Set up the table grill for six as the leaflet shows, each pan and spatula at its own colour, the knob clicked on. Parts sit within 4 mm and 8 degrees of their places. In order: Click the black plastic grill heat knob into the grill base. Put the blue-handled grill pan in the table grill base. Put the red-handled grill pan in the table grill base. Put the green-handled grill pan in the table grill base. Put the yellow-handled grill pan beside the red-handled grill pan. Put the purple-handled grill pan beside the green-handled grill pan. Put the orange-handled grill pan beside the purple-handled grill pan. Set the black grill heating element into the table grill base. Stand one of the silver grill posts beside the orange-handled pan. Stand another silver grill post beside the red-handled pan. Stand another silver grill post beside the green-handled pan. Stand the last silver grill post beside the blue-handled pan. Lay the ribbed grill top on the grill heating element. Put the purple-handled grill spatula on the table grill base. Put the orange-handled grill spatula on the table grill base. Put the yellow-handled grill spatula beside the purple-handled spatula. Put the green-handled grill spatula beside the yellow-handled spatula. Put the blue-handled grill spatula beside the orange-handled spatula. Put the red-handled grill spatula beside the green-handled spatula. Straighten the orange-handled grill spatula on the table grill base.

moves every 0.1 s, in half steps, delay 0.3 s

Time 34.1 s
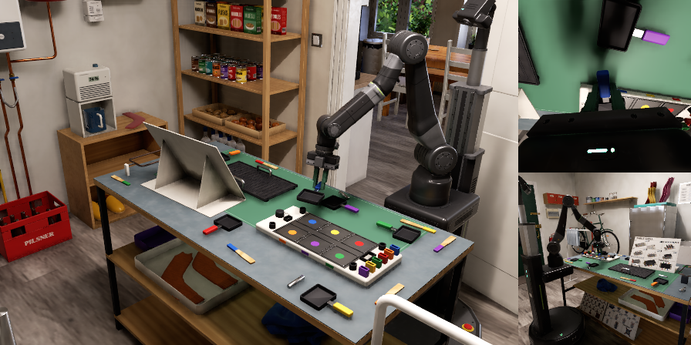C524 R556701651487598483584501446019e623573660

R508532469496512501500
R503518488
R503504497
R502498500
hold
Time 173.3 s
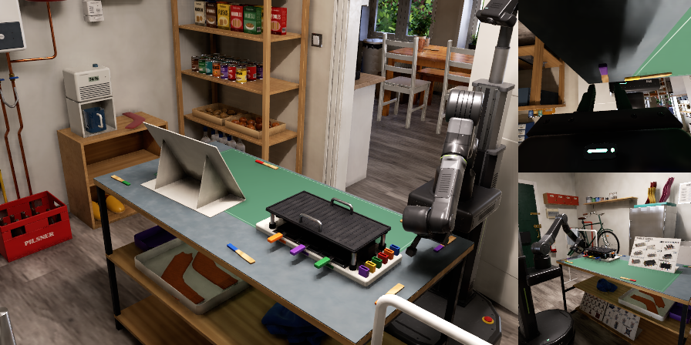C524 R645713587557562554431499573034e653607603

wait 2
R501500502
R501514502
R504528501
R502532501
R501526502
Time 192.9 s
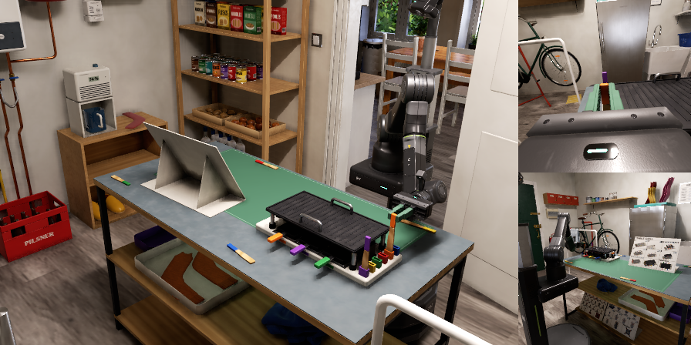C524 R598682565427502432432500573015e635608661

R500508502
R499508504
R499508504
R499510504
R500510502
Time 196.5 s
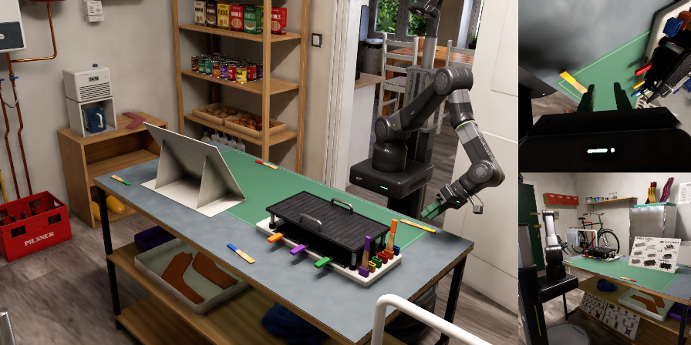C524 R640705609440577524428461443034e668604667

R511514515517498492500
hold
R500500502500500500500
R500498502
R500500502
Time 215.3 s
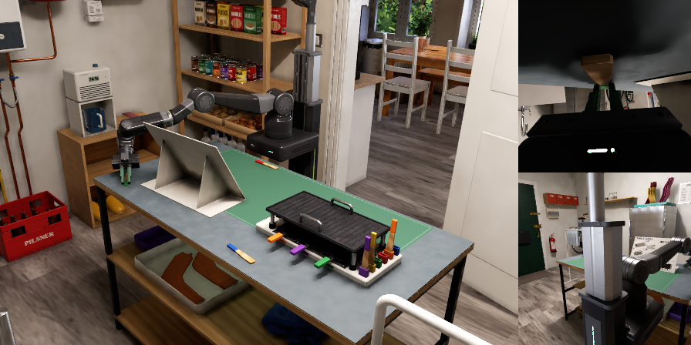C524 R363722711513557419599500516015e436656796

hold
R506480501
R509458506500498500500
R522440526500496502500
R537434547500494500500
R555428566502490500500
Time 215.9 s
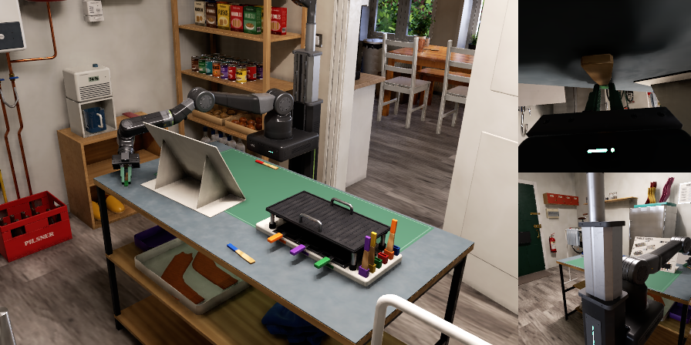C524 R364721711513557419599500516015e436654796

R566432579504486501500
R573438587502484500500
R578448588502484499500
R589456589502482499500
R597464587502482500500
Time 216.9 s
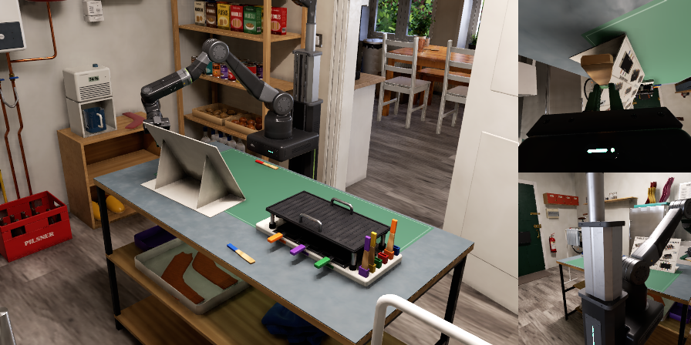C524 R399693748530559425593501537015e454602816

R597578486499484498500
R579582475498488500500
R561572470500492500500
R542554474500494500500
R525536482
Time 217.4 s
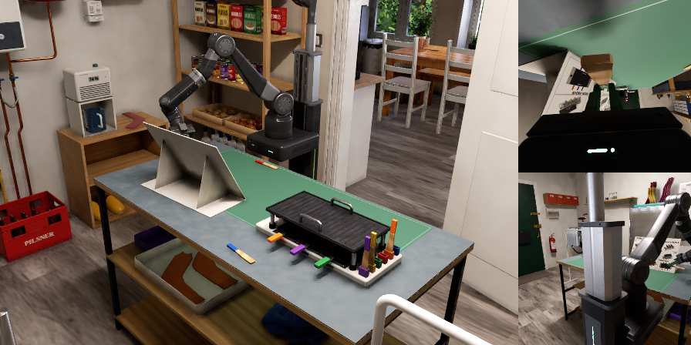C524 R427706754542558430586500551015e459598815

R511516490
hold
hold
R501498502
hold
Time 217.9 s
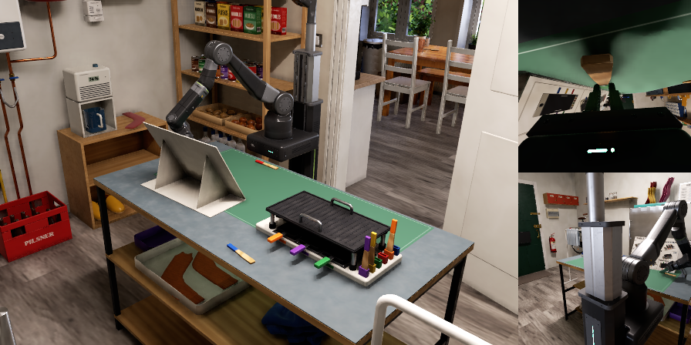C524 R437719748545557432583500555015e456605807

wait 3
R500506502
R502512500
R502514500
R504512501
R502508500
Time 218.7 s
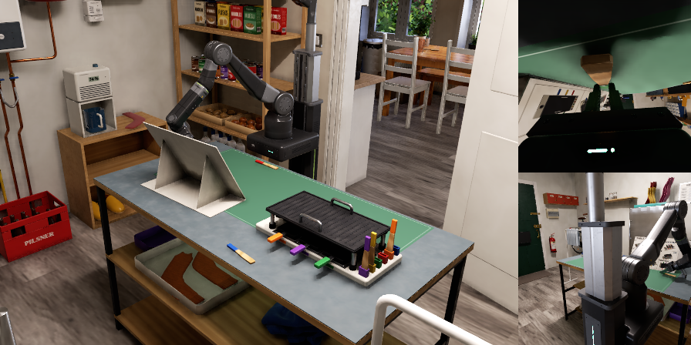C524 R437720748545557432583500555015e456605807

R502502500
hold
hold
R502498500500500500500
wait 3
R502500500500500500516
hold
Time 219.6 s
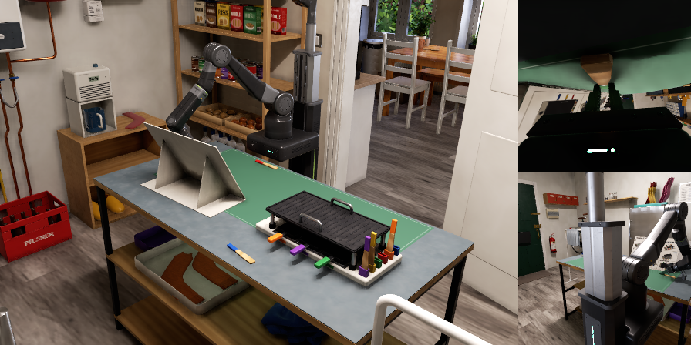C524 R437722748545557431583500555015e455607807

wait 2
R502498500
hold
R502492500
R502476500
R504464501501498504500
R504460501501492513500
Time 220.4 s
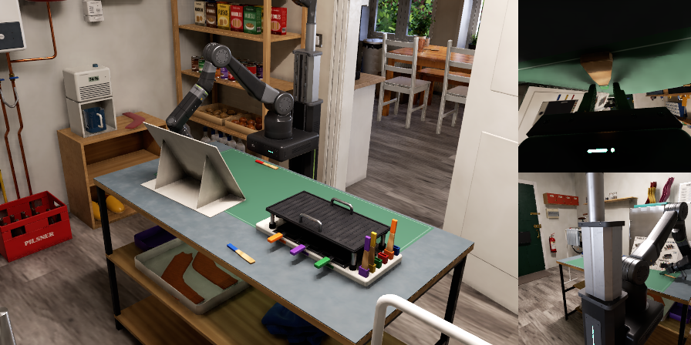C524 R437722748545557431583500555031e455607807

R504466501502482525500
R502480500501470544500
R502490500502458558500
R501494502505448561500
R502498500509444562503
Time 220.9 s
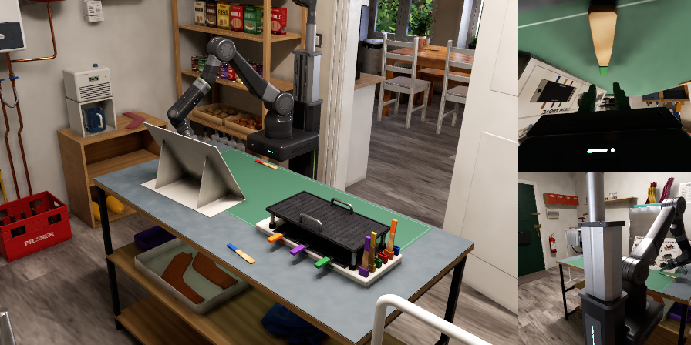C524 R438714748544562435579508561031e461600808

R500500500510440558500
R502502500513438553500
R500502500516436550500
R502502500517432546500
R502500500521430540500
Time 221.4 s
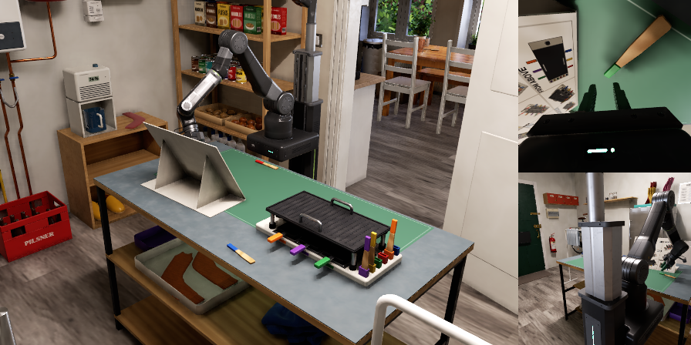C524 R438713748529585457527536589034e474592804

R502500500524430537500
R502502500527430532500
R501502502530428526500
R500502502533428523500
R500502502537428518500
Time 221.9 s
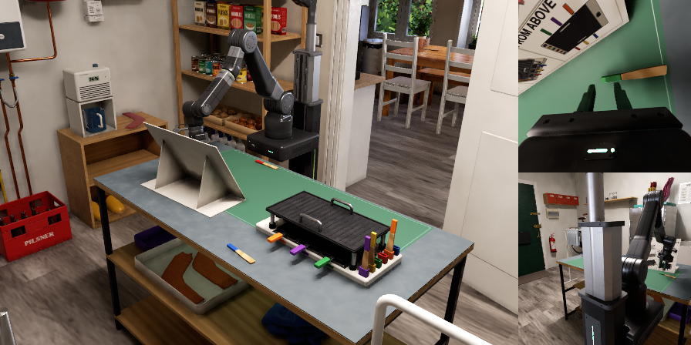C524 R438713748509599486455517588034e484590797

R500500502540428514500
R500498502541430509500
R501500502545432503500
R501500502548434500500
R502498500550436496500
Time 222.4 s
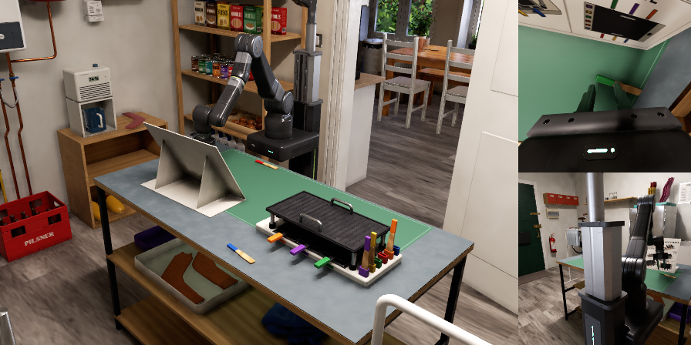C524 R437714748488598518409482537034e491594787

R502496500551440493500
R502496499548448492500
R502498499539460492500
R502498499529474493500
R502498500518484494500
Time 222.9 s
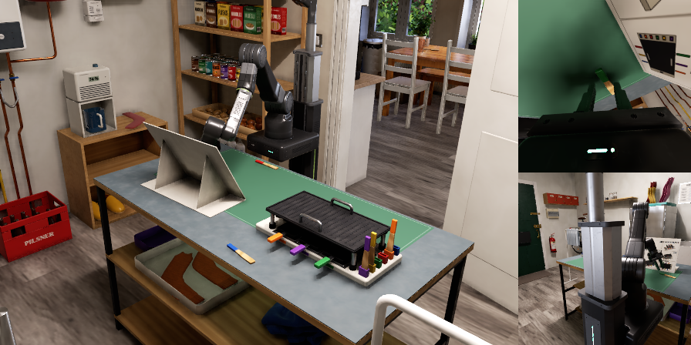C524 R438714748469583547407484467034e495603775

hold
hold
R500498502500500500500
hold
hold
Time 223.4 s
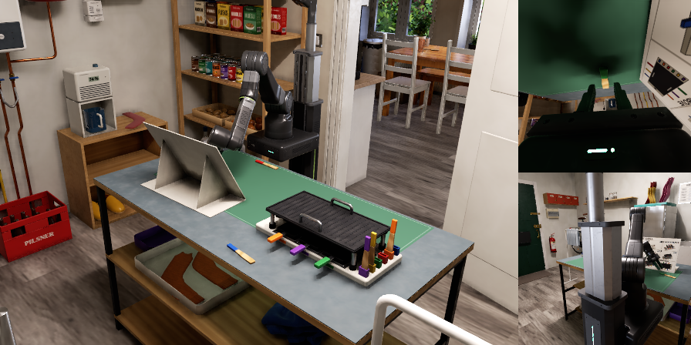C524 R438713747462572557417500445034e497608770

R496516509500502500500
R492532514
R495534513500502500500
R498528508
R499522504
R500514502
hold
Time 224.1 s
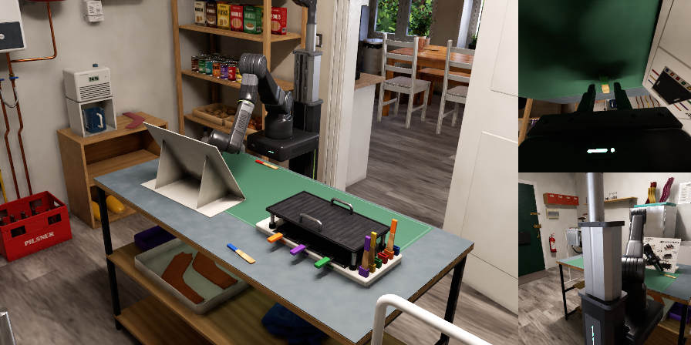C524 R437719749462572558416500446034e495611769

R501500502
R501500502500500500466
hold
hold
hold
hold
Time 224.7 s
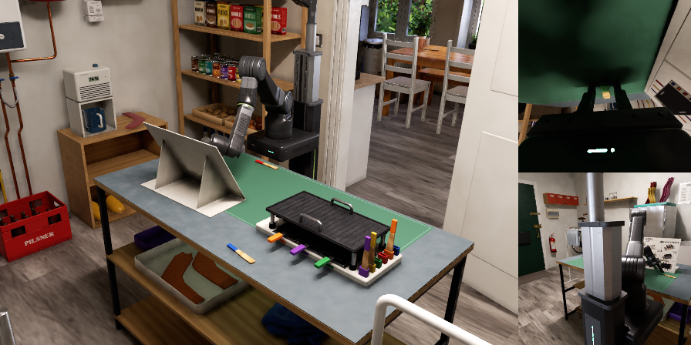C524 R437722749462572558416500446034e494614767

hold
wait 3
R500480502
R502460500498500501500
R508438494490504506500
R513424483483508508500
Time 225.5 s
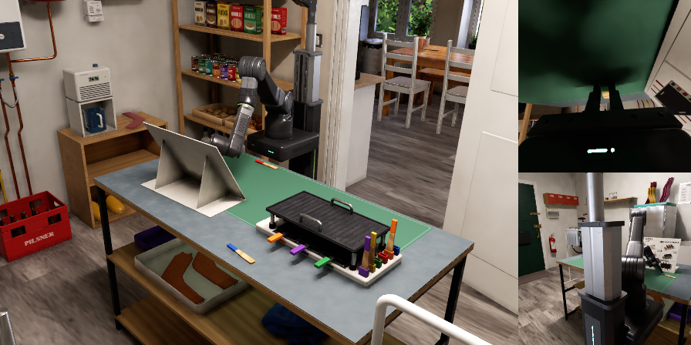C524 R437722749462572558416500446015e494614767

R522414464477510511500
R534410449469514515500
R545414439467516516500
R549422432467516514500
R546438433473514510500
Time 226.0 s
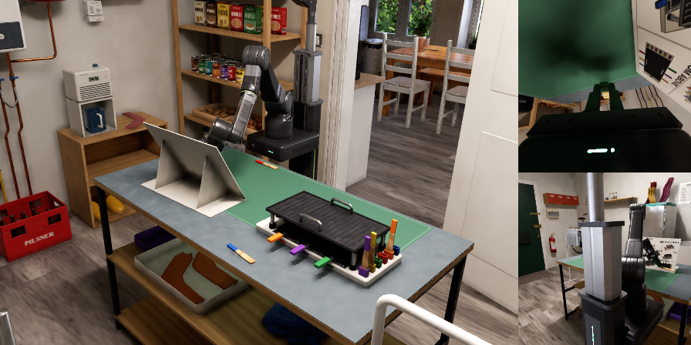C524 R440706744461576551414489450015e499602774

R538454440478510507500
R528472454486506505500
R520488470493504502500
R510496486496502501500
hold
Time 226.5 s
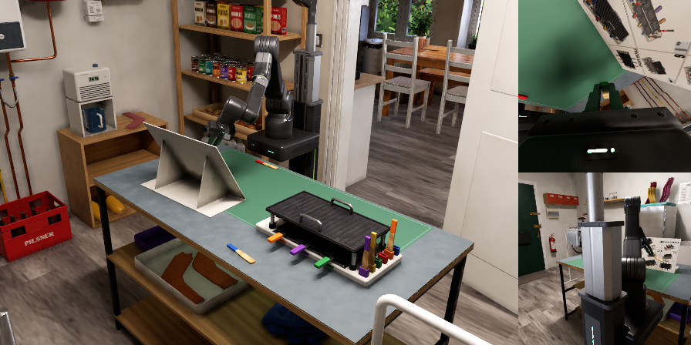C524 R452687726457583535411467468015e510594779

hold
hold
hold
hold
hold
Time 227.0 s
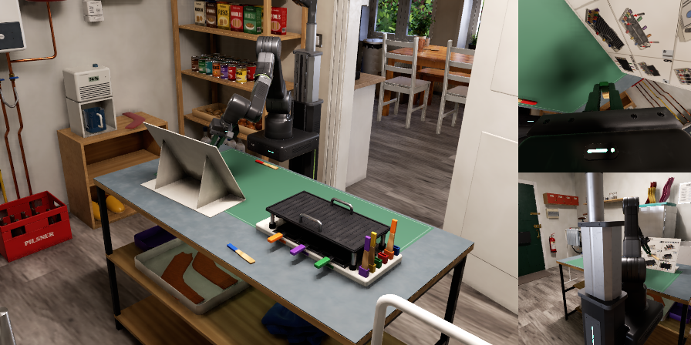C524 R454685722457584533411465471015e511595778

R499498504
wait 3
B500502500
B500508500
B500517500
B500526500
B500534500
B500542500
B501549500
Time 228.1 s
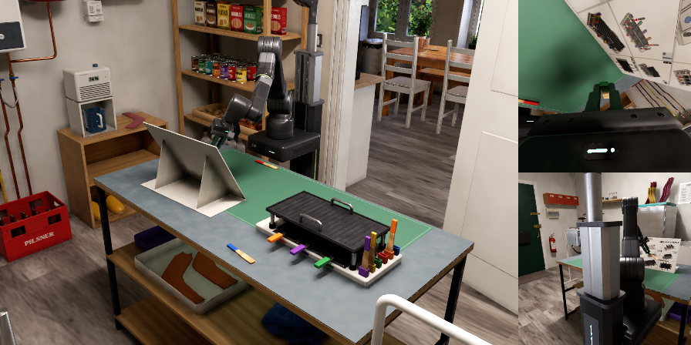C524 R456685720457584533411465471015e514595776

B501554499
B500559499
B500564500
B501567500
B501568500
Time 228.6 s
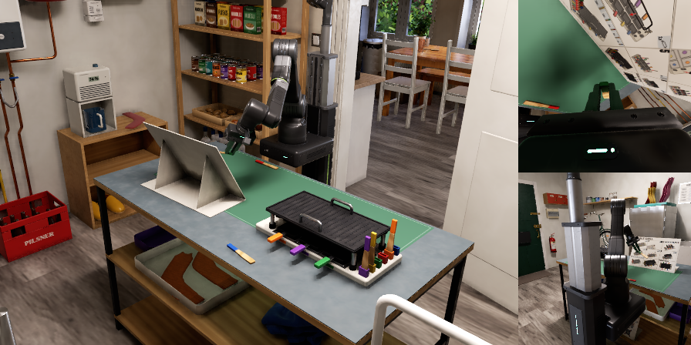C524 R473685702457584533411465471015e530595759

B500569500
B500569500
B500567499
B501564499
B501560500
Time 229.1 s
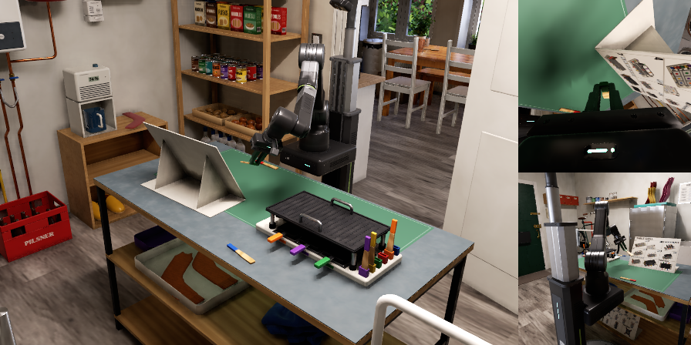C524 R498685676457584533411465471015e555595732

B500555500
B500550500
B500543500
B500535500
B500527500
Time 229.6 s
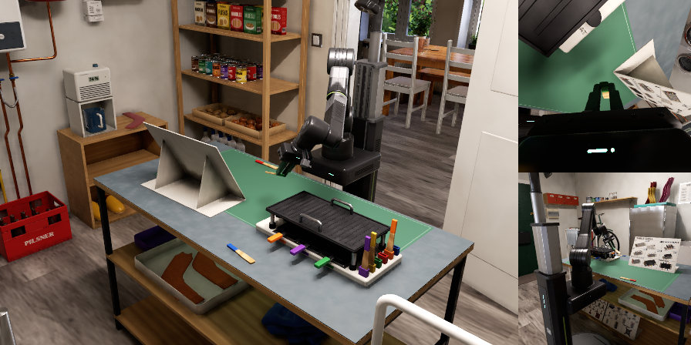C524 R521685651457584533411465471015e578595707

B501519500
B500510500
hold
hold
hold
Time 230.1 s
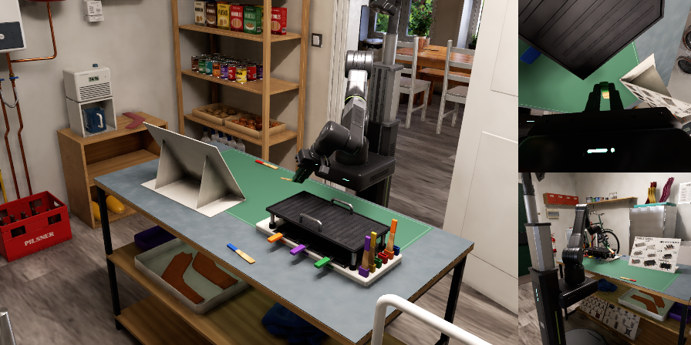C524 R534685638457584533411465471015e591594694

hold
R509484490495502503500
R518466478486506505500
R534452455474512506500
R548448434463520509500
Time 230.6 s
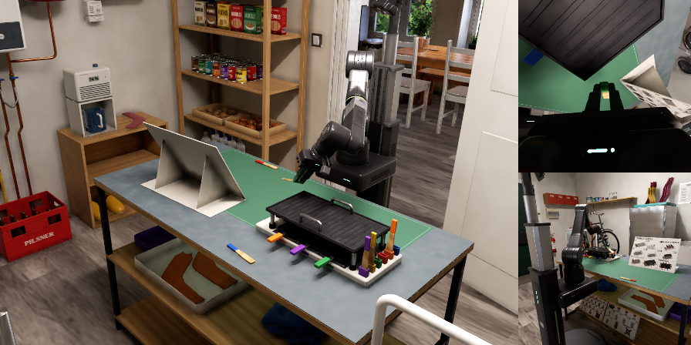C524 R534685638457584533411465471015e591595694

R557450415452526510500
R562458404442530510500
R567462399434532508500
R572462396431534505500
R572468396430534501500
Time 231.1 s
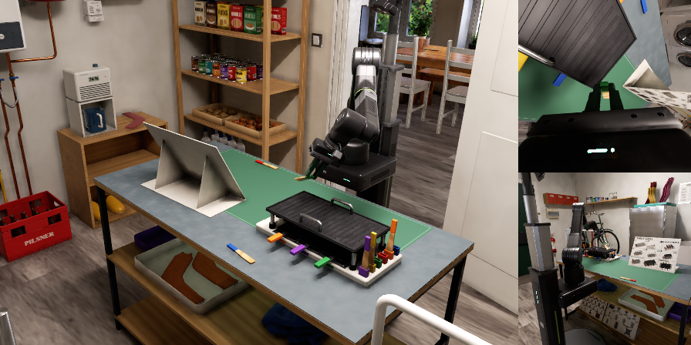C524 R544674622454587515411454496015e598592696

R569476398431532497500
R570480396434530493500
R573482393438526491500
R575488393447520491500
R572494396456516493500
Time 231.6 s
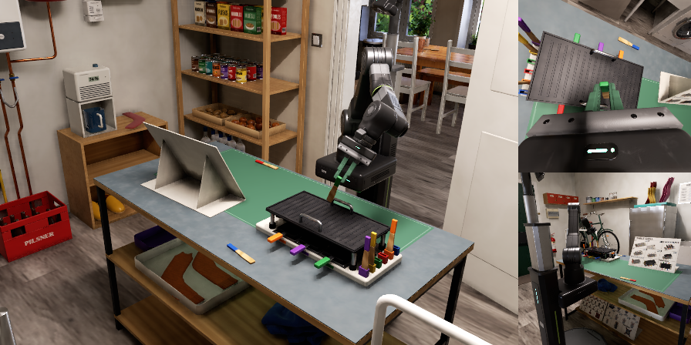C524 R563665594449583476421466551015e607592695

R570502402472508495500
R569510408
R563522415
R556534426
R540544446
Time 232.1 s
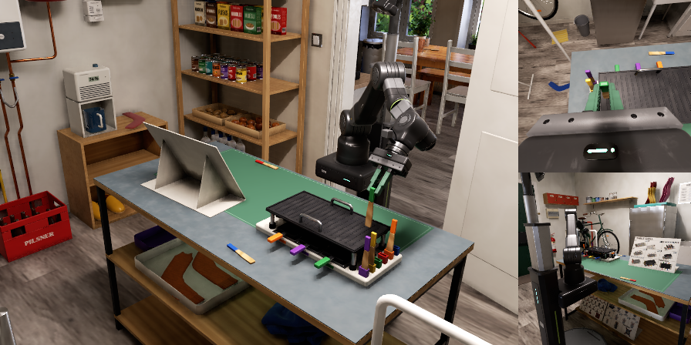C524 R583663565449571452431499573015e616605683

R520550468
R500544492
R487534511
R474522530
R466518543
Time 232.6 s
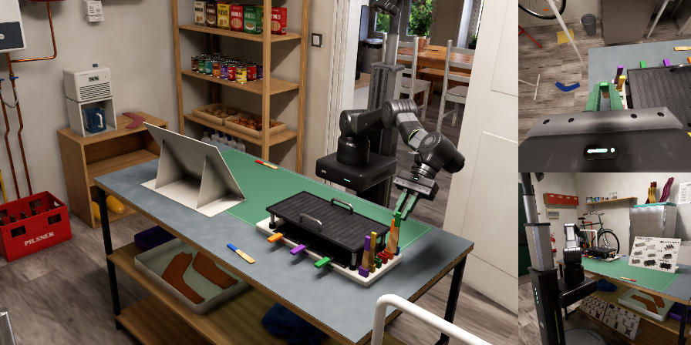C524 R596673547449571451431500572015e624633667

R467510541
R474504530
R485502517
hold
R499498504500502500500
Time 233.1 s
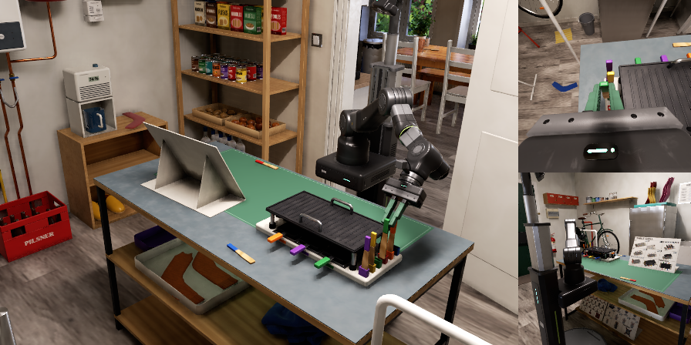C524 R589680553449570451431500572015e620621672

hold
hold
R500500502
R500502502
R500504502
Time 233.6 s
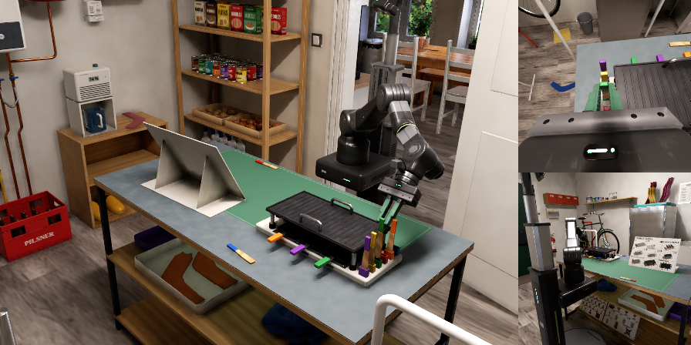C524 R587681555449571451431500573015e619619673

R499506504
R499510504
R500510502
R500498502
hold
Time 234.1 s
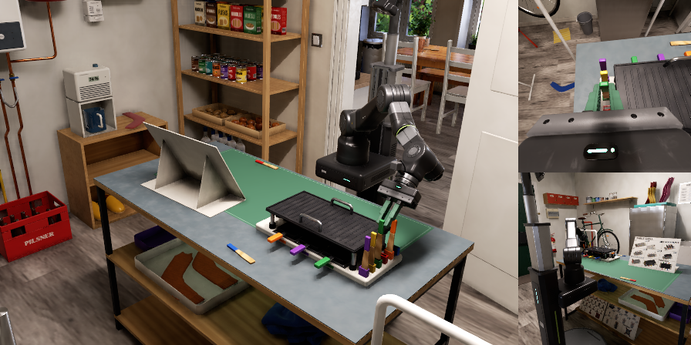C524 R587682555449571451431500573015e619620673

hold
R501498504
hold
hold
hold
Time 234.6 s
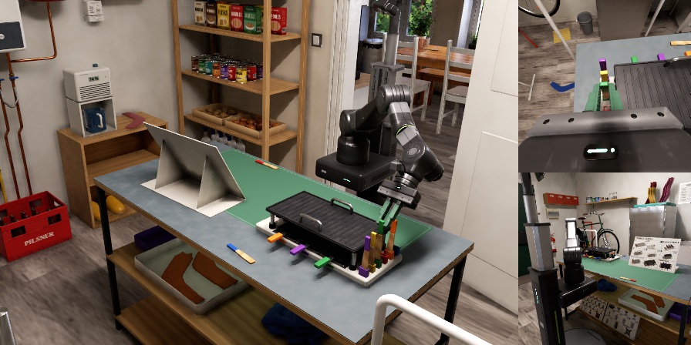C524 R587682555449571451431500573015e619620673

R500496502
R498492501
R498494501
R500502502
R500508502
R500510502
R500510502
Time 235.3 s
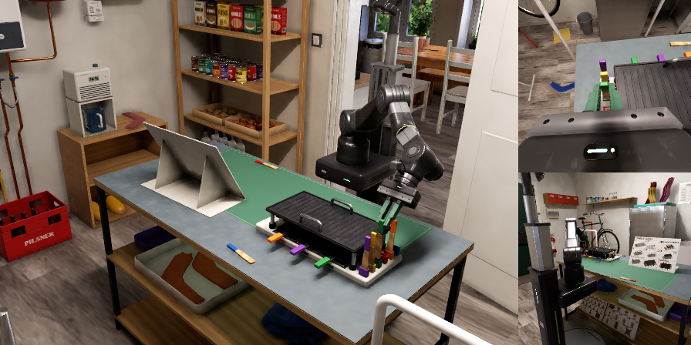C524 R587682555449571451431500573015e619620673

R500508502
R500508502
R501508504
R501508504
R501506502
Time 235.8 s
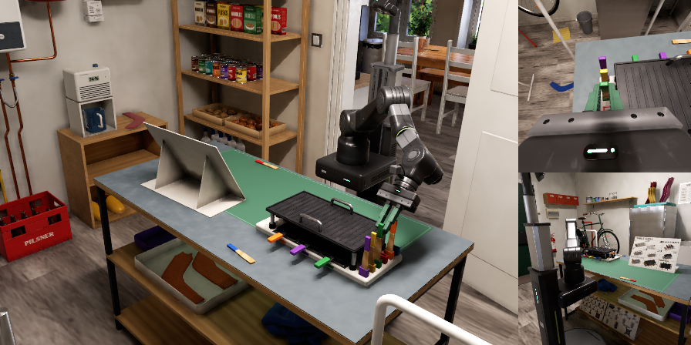C524 R587685555449571451431500573015e619621672

R500508502
R499508504
R499506504
hold
hold
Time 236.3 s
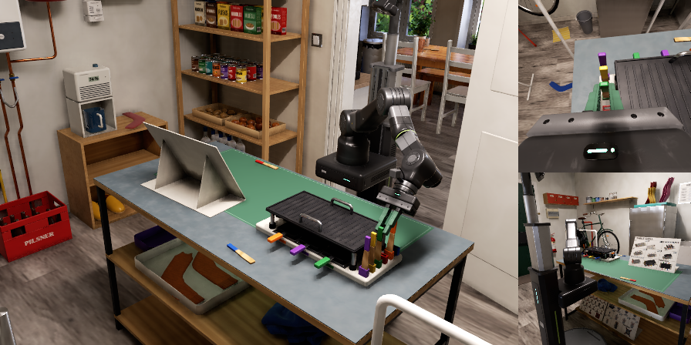C524 R587688555449571451431500573015e619622671

R501498504500500498514
R501498504500500498513
hold
hold
R501494504
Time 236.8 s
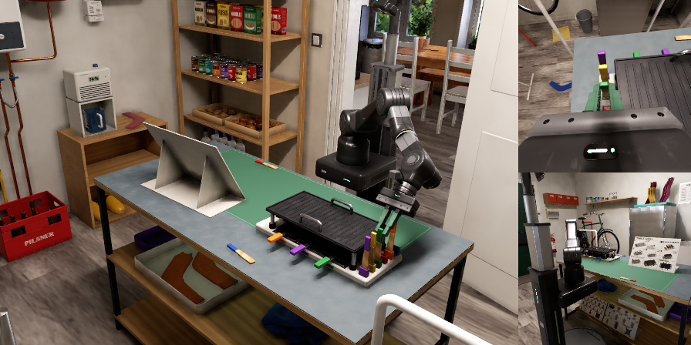C524 R587689555449571451431500573015e619622671

R506480510
R513464516
R514456518498500500500
R505462514497502497500
R478472507494506492500
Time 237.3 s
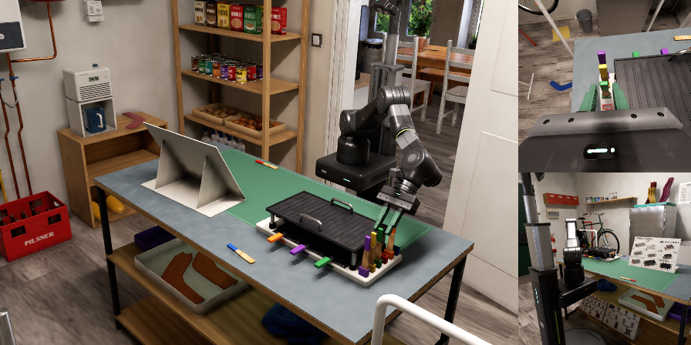C524 R588687556449571451431500573028e619621672

R448482503489508487500
R416488499483514477500
R397492499477520469519
R389498499472524462500
R388500501470526455500
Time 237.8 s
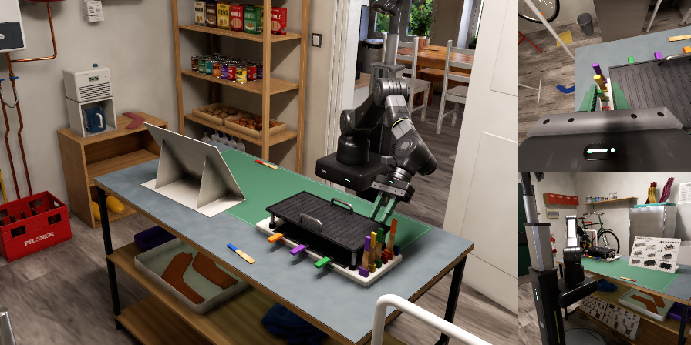C524 R581679557452572449435511576028e616615676

R387506504470530449500
R386510508469532445500
R386512508471532443500
R388512511472534439500
R394516512473534435500
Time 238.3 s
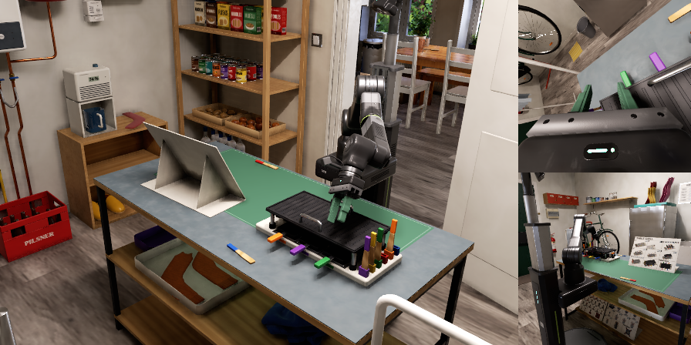C524 R551681557468574440470552580047e598613677

R395520515476534434500
R394526520480534433500
R394530527482532433500
R397532534484530434500
R399534540486528433500
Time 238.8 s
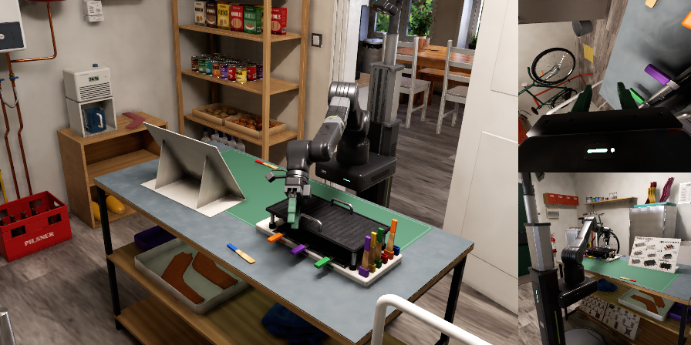C524 R520686560490569429533570563047e576619678

R403542548488526435500
R410550553491522440500
R423554561493518445500
R434554566496516450500
R450550566496514458500
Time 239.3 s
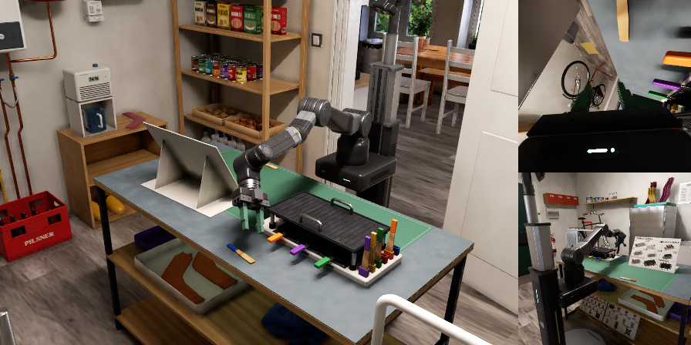C524 R492697570510559420583539539047e551635683

R468546562498510468500
R485534550499506481500
R495520534501502490500
R500508516
R500502506500500498500
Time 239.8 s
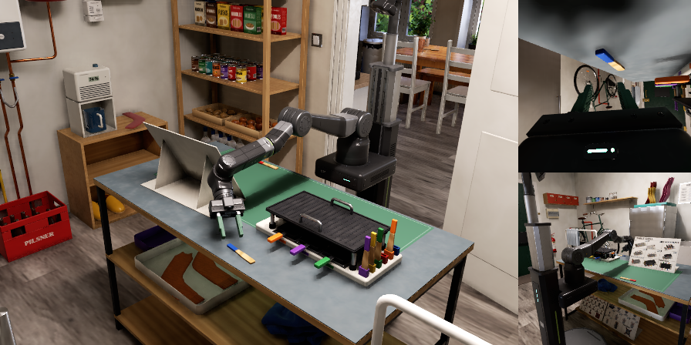C524 R478711586521551416596504526047e535647691

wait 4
R502498500
hold
hold
R502500500
R504514501
